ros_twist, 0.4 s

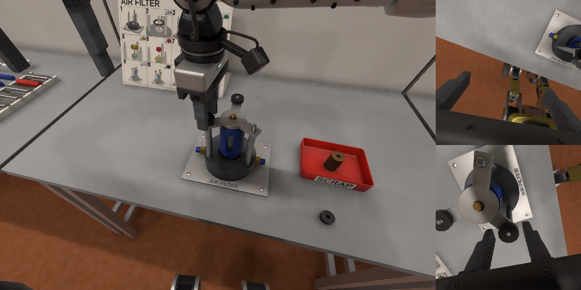R 396 51 181, 0 -1 -100, -97 25 0, 42. L 331 229 314, 0 0 -100, 0 -100 0, 110. Base. Head 5 50. Camera 117 7 427, 64 6 -77, 9 -100 0

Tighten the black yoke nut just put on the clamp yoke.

right_twist: {linear: {x: 0.000, y: 0.002, z: 0.000}, angular: {x: 0.00, y: 0.00, z: 0.00}}
right_gripper: {position: 0.035}
left_twist: {linear: {x: 0.000, y: 0.000, z: 0.000}, angular: {x: 0.00, y: 0.00, z: 0.00}}
left_gripper: {position: 0.110}
cmd_vel: {linear: {x: 0.000, y: 0.000}, angular: {z: 0.000}}
head: {pan: 0.00, tilt: 0.00}
